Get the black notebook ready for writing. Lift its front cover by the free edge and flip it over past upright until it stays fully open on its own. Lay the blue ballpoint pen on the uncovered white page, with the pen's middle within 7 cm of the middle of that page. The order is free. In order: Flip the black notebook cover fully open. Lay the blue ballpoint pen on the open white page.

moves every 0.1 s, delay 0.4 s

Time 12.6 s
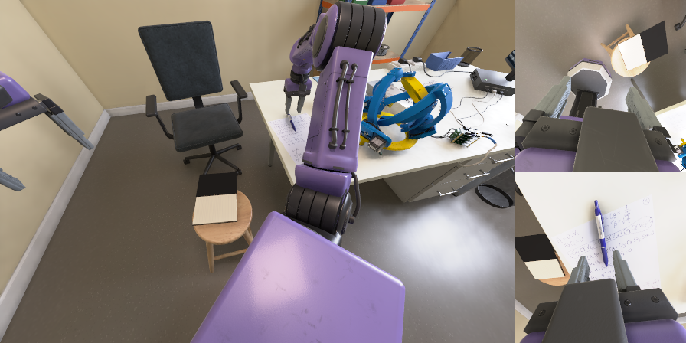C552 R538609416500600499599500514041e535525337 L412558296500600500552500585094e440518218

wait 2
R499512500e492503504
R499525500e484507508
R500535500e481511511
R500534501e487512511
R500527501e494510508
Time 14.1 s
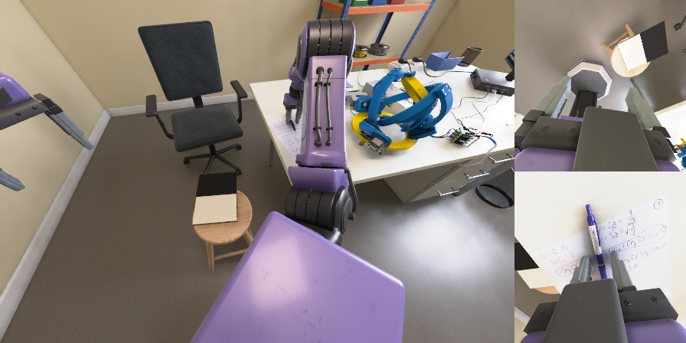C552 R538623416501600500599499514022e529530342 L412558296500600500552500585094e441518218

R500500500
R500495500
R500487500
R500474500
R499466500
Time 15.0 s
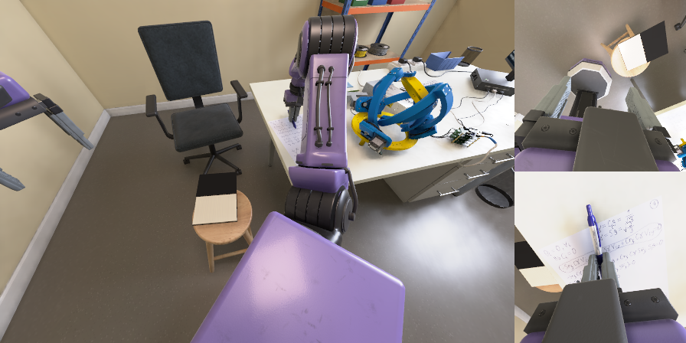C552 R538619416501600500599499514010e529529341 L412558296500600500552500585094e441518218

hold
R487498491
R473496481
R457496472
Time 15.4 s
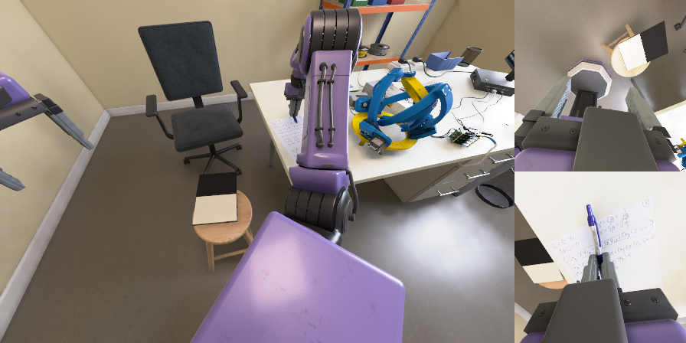C552 R538613416501600499599499514010e529527339 L412558296500600500552500585094e440518218

R450497467
R449503464
R450508462
R452515462499497501500
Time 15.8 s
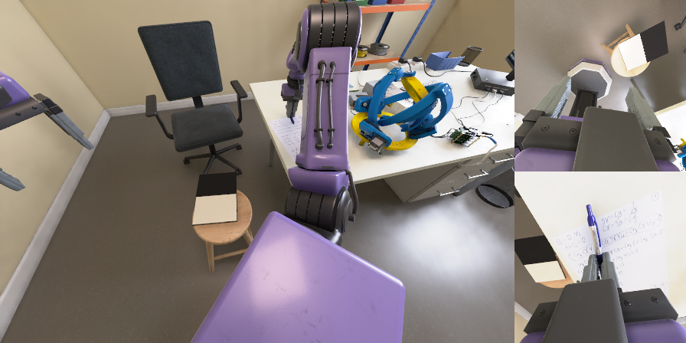C552 R531612412501600500599499514010e525522335 L412558296500600500552500585094e440518218

R452519463499495501500
R453525464499490500500
R454529465500487500500
R457533464500485500500
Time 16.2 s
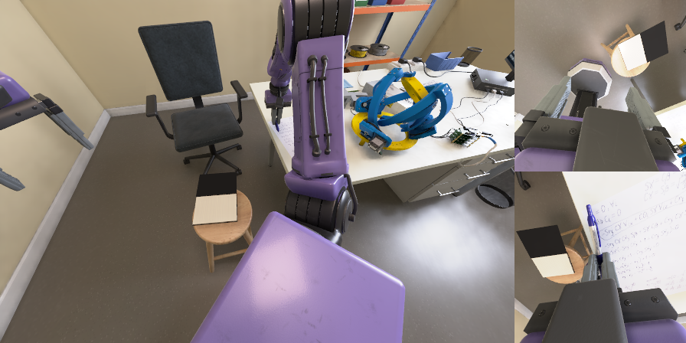C552 R513614399501600500599499515010e516517327 L412558296500600500552500585094e441518218

R459536463500484501500
R461539463500484501500
R462540465500484501500
R464541466500484500500
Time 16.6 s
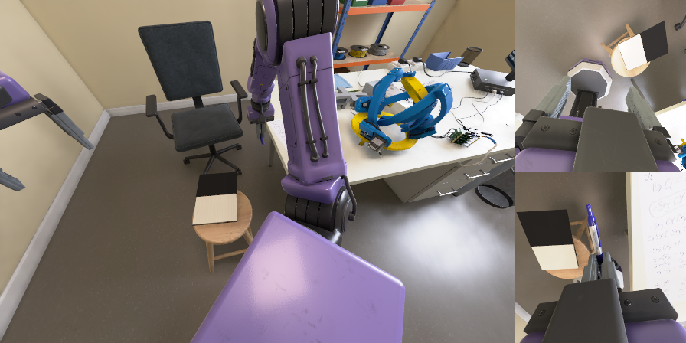C552 R498624387501600500596499528010e509516323 L412558296500600500552500585094e441518218

R464542467500484500500
R464543467500484500500
R463543467500484501500
R464543467500484501500
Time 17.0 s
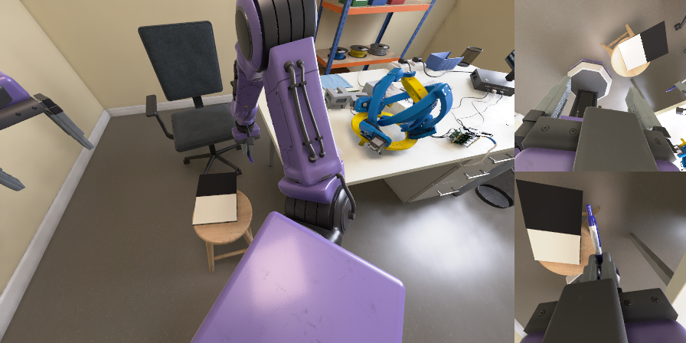C552 R484638374501600500589499546010e502518323 L412558296500600500552500585094e441518218

R464542467500484501500
R465542468500484501500
R464542468500484501500
R464543469500484501500
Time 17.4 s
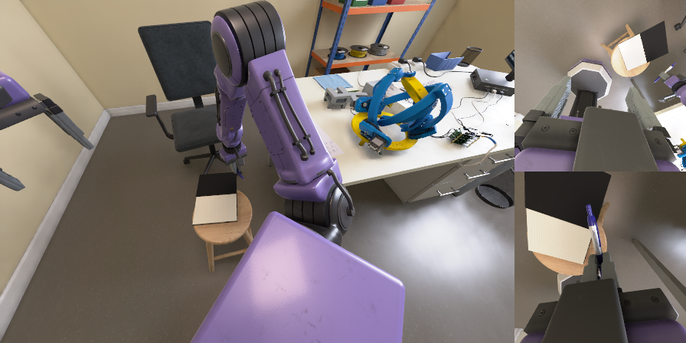C552 R472653363501600500579499562010e493526326 L412558296500600500552500585094e441518218

R465544469500484500500
R469546472500486500500
R474548476500489500500
R482546484500493501500
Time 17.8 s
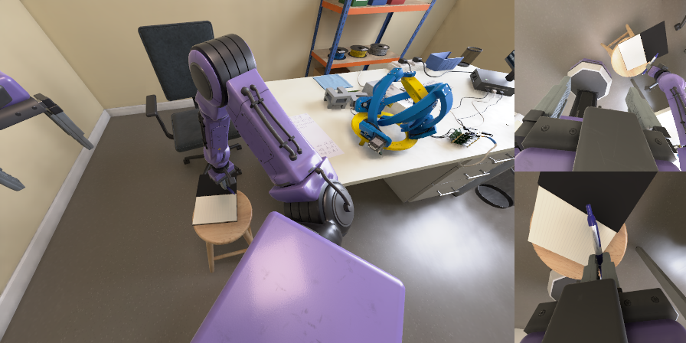C552 R461666353501600500567499574010e484533326 L412558296500600500552500585094e441518218

R489542491
R495532497
R499524500
R500513500
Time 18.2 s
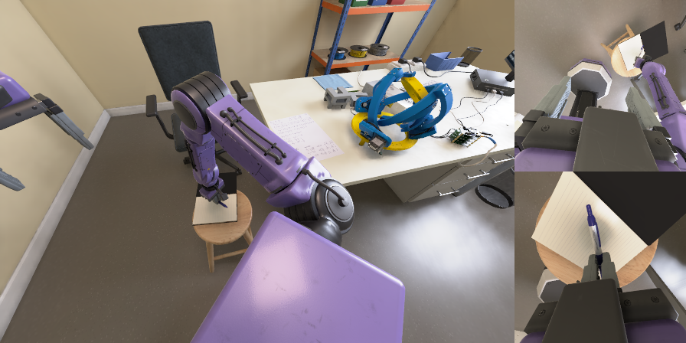C552 R450684343501600500554499584010e471550324 L412558296500600500552500585094e441518218

hold
hold
hold
R500501500500500500522
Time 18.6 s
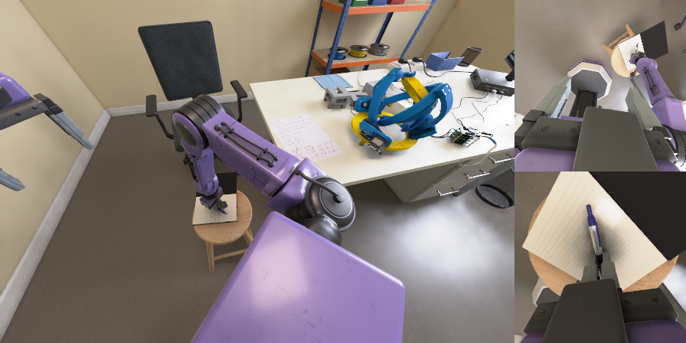C552 R449693342501600500553500585010e469559325 L412558296500600500552500585094e441518218

hold
hold
hold
R500498501500500500503
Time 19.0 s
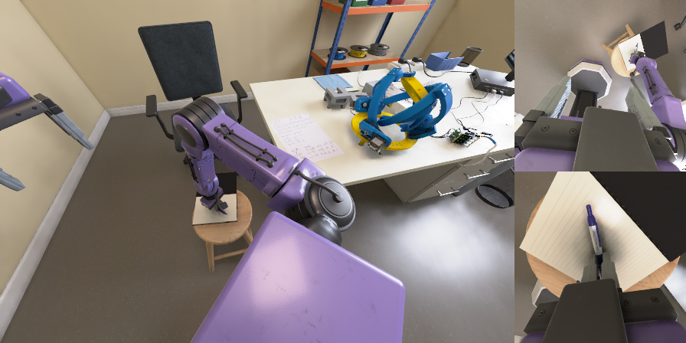C552 R449694342501600500553499585024e469559325 L412558296500600500552500585094e441518219

R500490501
R500480501500500500505
R500467500
R501460499500500500506
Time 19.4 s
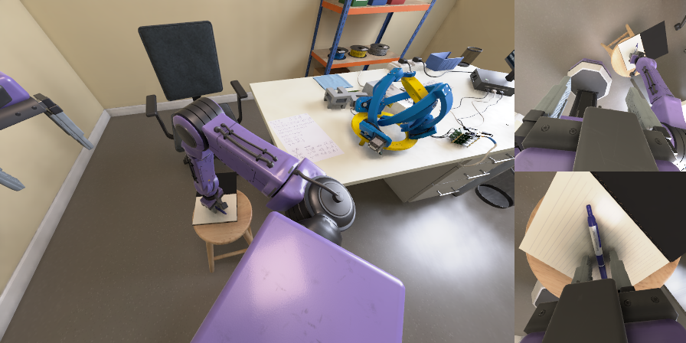C552 R449694342501600500553499585035e469559325 L412558296500600500552500585094e441518218

R500454499
R501453499500500500504
R500455500
R501461500
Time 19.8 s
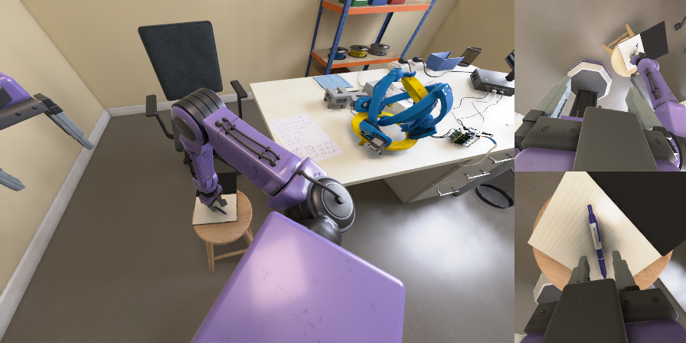C552 R449685342501600500553500585046e471551324 L412558296500600500552500585094e441518218

R500475500
hold
hold
hold
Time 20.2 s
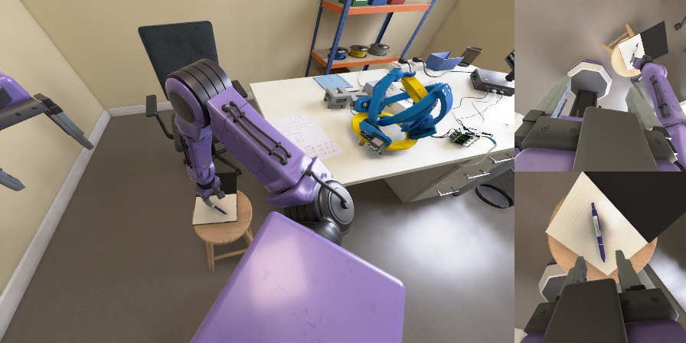C552 R449671342500600500553500585050e474540321 L412558296500600500552500585094e441518219

R500500500
hold
hold
hold
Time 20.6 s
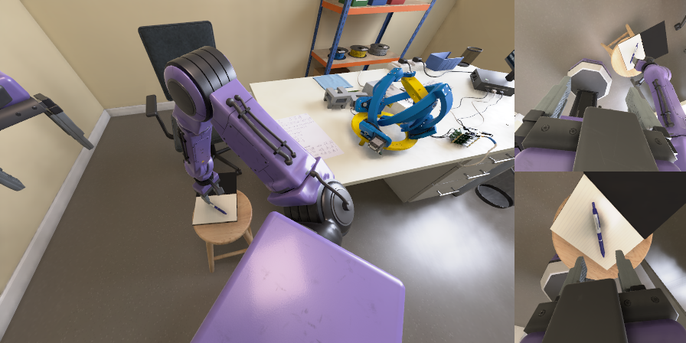C552 R449666342501600500553500585050e477535319 L412558296500600500552500585094e441518218

hold
hold
hold
hold
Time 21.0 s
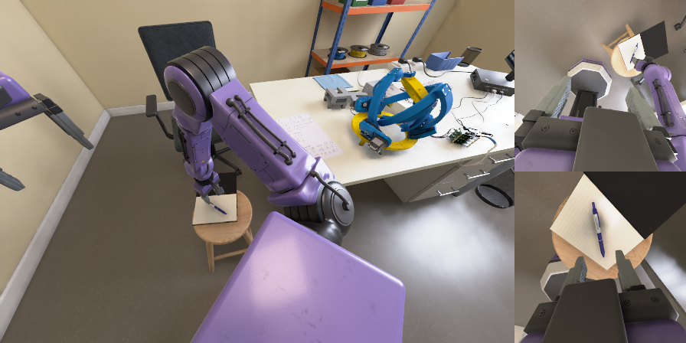C552 R449666342501600500553500585050e476535319 L412558296500600500552500585094e441518218

hold
hold
hold
hold
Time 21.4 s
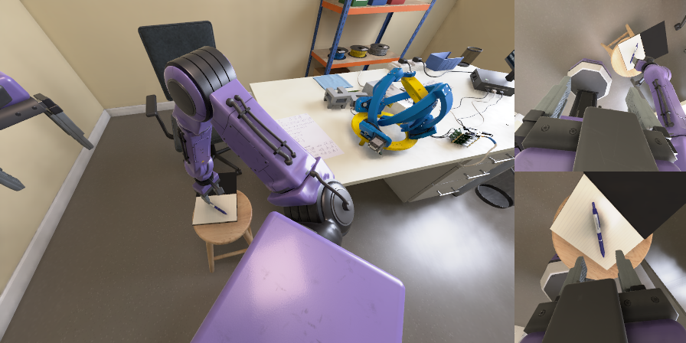C552 R449666342501600500553500585050e476535319 L412558296500600500552500585094e441518218

done
